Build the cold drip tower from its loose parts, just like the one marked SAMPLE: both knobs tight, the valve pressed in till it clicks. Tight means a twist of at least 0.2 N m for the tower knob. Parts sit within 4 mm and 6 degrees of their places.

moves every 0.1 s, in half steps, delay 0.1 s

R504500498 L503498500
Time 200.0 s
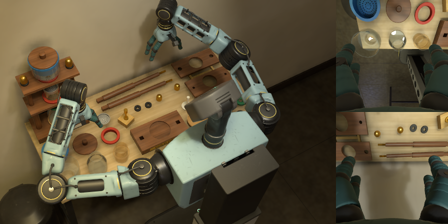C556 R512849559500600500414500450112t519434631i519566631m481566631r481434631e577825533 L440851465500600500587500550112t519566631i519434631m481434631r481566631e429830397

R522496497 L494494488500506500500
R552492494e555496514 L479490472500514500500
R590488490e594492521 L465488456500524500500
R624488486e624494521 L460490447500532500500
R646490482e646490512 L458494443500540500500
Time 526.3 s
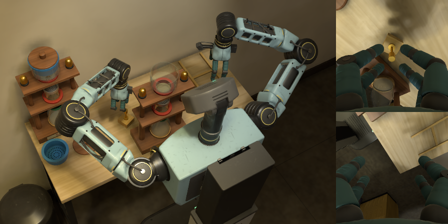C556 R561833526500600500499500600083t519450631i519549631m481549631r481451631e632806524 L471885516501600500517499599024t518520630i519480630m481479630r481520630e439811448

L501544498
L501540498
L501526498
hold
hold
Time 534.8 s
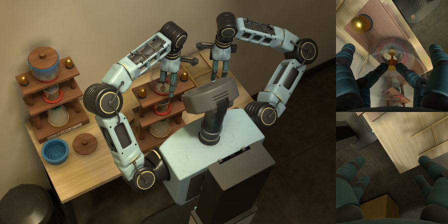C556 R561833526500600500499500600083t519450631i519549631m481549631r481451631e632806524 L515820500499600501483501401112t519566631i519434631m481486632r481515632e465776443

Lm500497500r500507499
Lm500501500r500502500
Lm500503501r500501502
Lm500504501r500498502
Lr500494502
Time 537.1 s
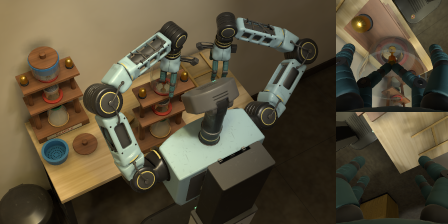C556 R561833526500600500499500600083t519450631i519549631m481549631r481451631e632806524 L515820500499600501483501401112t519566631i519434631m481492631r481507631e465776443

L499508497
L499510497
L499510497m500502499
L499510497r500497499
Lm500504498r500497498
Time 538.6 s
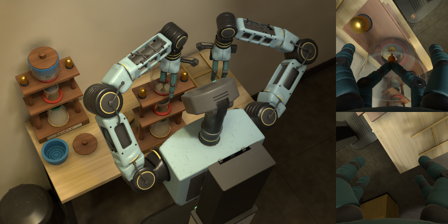C556 R561834526500600500499500600083t519450631i519549631m481549631r481451631e632806524 L515821500499600501483501401112t519566631i519434631m481493631r481506631e465776443

L475388488m500500499r500500499e516482484
L441390477500502500500e495490474
L404410470500504500500e467498465
L375444464500506500500e441510454
L359476460500506500500e426520448
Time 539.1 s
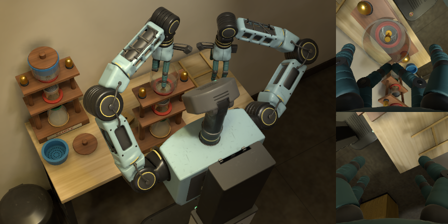C556 R561833526500600500499500600083t519450631i519549631m481549631r481451631e632806524 L506802498500600501482501402112t519566631i519434631m481493630r481507631e465774439

L359514460499506502500e415534443
L365548461499506502500e411544441
L375578464499506502500e411554441
L383596466499506502500e416560442
L392610467e424566444
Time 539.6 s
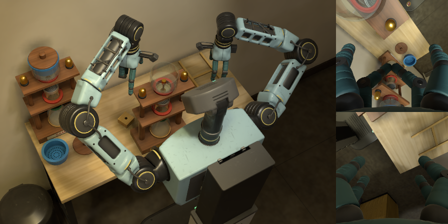C556 R561833526500600500499500600083t519450631i519549631m481549631r481451631e632806524 L480808491500600502478502402112t519566631i519434631m481493630r481507631e449780428

L400616469499504502500e432570446
L404618470497504501500e438572448
L406620471497506501500e447572448
L406618471e453572449
L405620472499506502500e459574448
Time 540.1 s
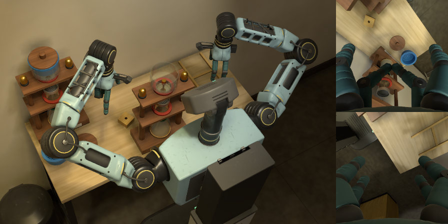C556 R561833526500600500499500600083t519450631i519549631m481549631r481451631e632806524 L462828486500600501475501403112t519566631i519434631m481493630r481507631e435793417

L407620473e465572449
L407620473499504502500e471570451
L408620472499504502500e477568452
L406620471499504502500e482566455
L406620471501504503500e487560458
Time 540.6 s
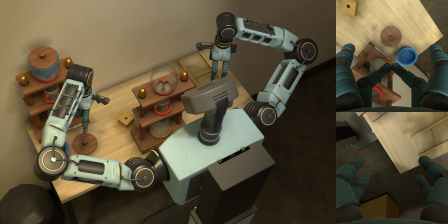C556 R561833526500600500499500600083t519450631i519549631m481549631r481451631e632806524 L442854481500600500472500404112t519566631i519434631m481493630r481507631e429808407

L405620472501504503500
L405620472501504503500
L405618472501504503500
L405618472501504503500
L407616473501504503500
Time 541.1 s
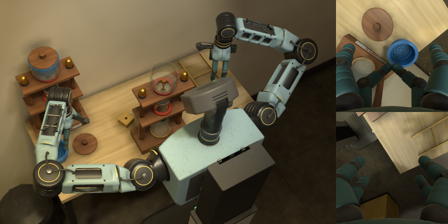C556 R561833525500600500499500600083t519450631i519549631m481549631r481451631e632806524 L423878476500600500469500405112t519566631i519434631m481493630r481507631e427819400

L415606476501504503500
L427590478501504503500
L451560485
hold
L489510496
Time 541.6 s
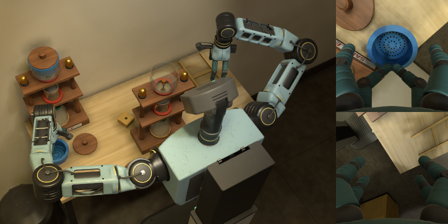C556 R561833525500600500499500600083t519450631i519549631m481549631r481451631e632806524 L409896472500600500466500406112t519566631i519434631m481493630r481507631e426824399

hold
L501500498500500500500
hold
hold
Lt500492500i500512500m500481503r500519503
Lt500498500i500501500m500443501r500558501
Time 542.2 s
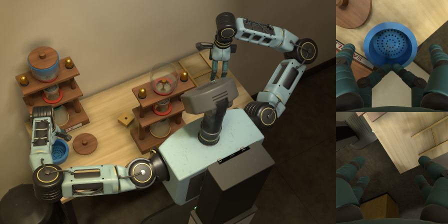C556 R561833525500600500499500600083t519450631i519549631m481549631r481451631e632806524 L408897472500600500466500406112t519566631i519434631m481493630r481507631e426825399

Lt500502499i500498499m500445500r500556499
Li500494499m500460496r500540496
hold
Lm500493498
L503500499
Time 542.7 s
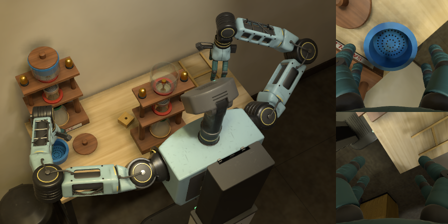C556 R561833525500600500499500600083t519450631i519549631m481549631r481451631e632806524 L408897472500600500466500406112t519566631i519434631m481437632r481563632e426825399

L503512502
L504528505r500501500
L504540505
L502542504
L503532499
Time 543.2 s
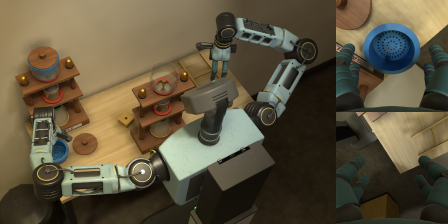C556 R561833525500600500499500600083t519450631i519549631m481549631r481451631e632806524 L408900473500600500466500406112t519566631i519434631m481434631r481566631e426825401

hold
hold
hold
hold
hold
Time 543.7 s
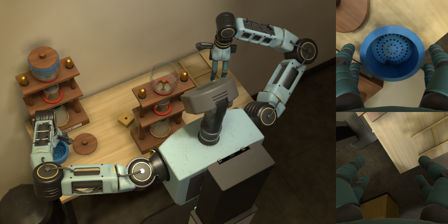C556 R561833525500600500499500600083t519450631i519549631m481549631r481451631e632806524 L408904473500600500466500406112t519566631i519434631m481434631r481566631e425826401

hold
L502498501
L503498502
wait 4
Lt500487500i500513500m500512500r500488500
hold
